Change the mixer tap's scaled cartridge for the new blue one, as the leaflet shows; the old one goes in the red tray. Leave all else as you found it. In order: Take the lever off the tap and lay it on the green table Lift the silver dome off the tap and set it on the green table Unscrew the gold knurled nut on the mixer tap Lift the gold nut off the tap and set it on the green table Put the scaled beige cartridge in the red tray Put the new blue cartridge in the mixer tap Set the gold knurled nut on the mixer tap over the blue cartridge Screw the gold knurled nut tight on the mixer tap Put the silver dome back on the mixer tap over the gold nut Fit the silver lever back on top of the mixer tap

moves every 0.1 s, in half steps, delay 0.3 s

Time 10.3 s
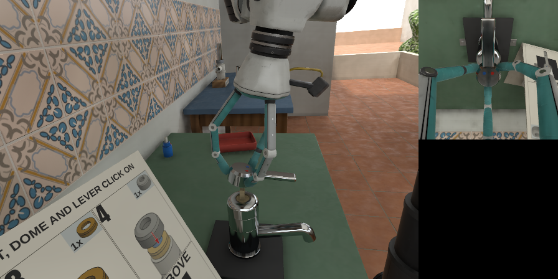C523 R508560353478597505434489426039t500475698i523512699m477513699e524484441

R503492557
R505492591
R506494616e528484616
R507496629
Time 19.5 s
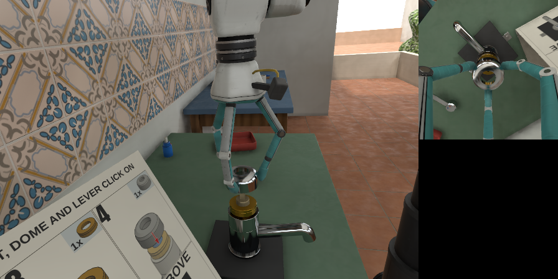C523 R507562355500600500400500493053t500467699i528517699m472516699e525487447

R462528621501534498500
R467556610501532498500e539514580
R471580596503532499500e536522562
R476602573502532501500e535536545
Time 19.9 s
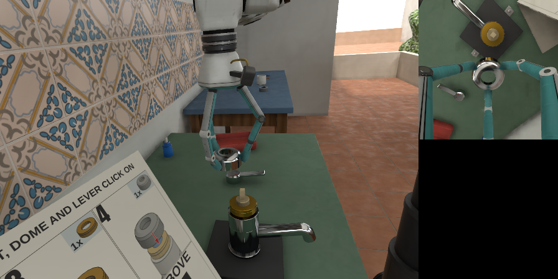C523 R500561375500600499400500509053t500467699i528517699m472516699e530487464

R484616554502532501500e531548525
R489624536501530503500i478484492m523484492e526554507
R496622521501526503500e522556495
R499604509501516503500e517548489
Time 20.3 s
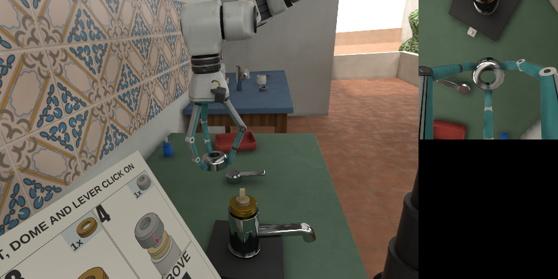C523 R495576391501600500404501528053t500467699i528517699m472516699e536492472

R501580503e512536489
R502554501
R503534499500502500500
R502516497
